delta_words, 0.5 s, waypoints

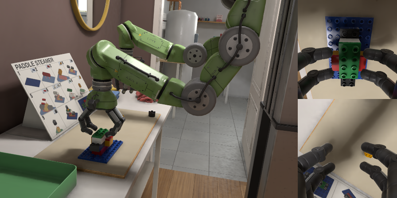R -91 297 1237, 0 100 0, 49 0 -87, 44, tips 19 -30 147, 18 30 147, -18 29 147, -18 -30 147. L -130 357 841, 0 100 0, -97 0 23, 42, tips 18 29 131, 18 -29 130, -18 -29 131, -18 29 130. Base. Camera 433, 2 26 96, 100 -6 0

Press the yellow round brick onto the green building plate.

R left 9 down 28 near 36 cw 7t500500500i500501500m500500500r500500500 L left 3 up 34 near 15 close 1t500500500i500500499m500500500r500500500 B500500500
